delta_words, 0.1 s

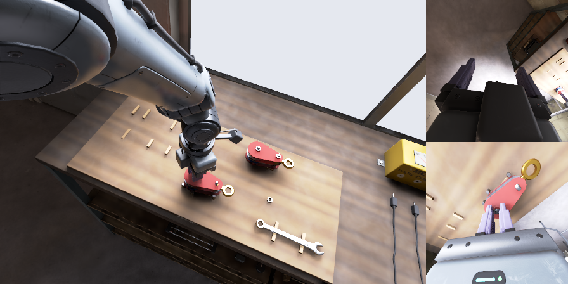R 4 552 290, -1 100 0, 47 1 -88, 15. L -654 283 581, 0 100 0, 100 0 5, 94. Camera 632, 7 82 57, 100 -9 0

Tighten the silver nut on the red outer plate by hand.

R right 0 close 2
